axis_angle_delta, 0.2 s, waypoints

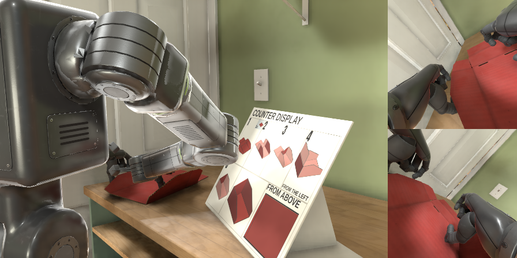R 606 92 893, 64 9 -76, 73 22 65, 26, tips 15 19 106, 16 76 107, 6 43 74, -10 40 66, -22 39 60. L 589 248 887, 36 -4 -93, -93 -2 -36, 25, tips 14 -20 106, 16 -77 108, 6 -44 72, -10 -40 64, -21 -40 57. Base. Camera -414 -542 1202, 88 45 -13, 45 -89 -3

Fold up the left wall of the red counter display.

right position: -0.1 0.7 -0.5; rotation: 0.18 -0.47 -0.86 8.1; gripper: 2.8; thumb: 0.8 -0.2 0.0; index: 0.0 0.0 0.0; middle: 0.0 0.0 0.0; ring: 0.0 0.0 0.0; little: 0.0 0.0 0.0
left position: 0.1 -0.9 0.9; rotation: -0.16 0.97 -0.16 3.1; gripper: 1.9; thumb: 0.2 -0.3 0.0; index: 0.1 0.5 -0.2; middle: 0.0 0.0 -0.3; ring: 0.0 0.0 -0.3; little: 0.1 0.0 -0.2
base: 0.0 0.0 0.0
